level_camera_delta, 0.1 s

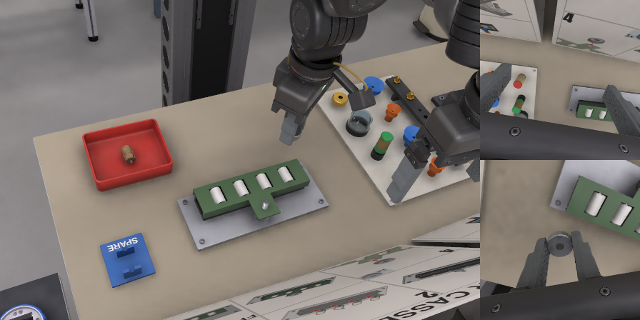R 149 557 501, 0 100 0, -53 0 -85, 28. L 298 456 345, 0 100 0, -94 0 -33, 110. Camera 635, 9 79 61, 99 -12 0

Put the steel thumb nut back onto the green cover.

R482492448500481500472 L499500499
